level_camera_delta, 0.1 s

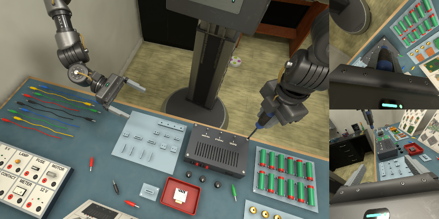R -114 552 372, 89 25 -38, -40 0 -92, 110. L 291 496 269, 0 100 0, 26 0 -97, 29. Base. Camera 719, -1 85 53, 100 2 0

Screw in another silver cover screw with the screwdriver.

R500500500 L500499501500500500471 B500500500
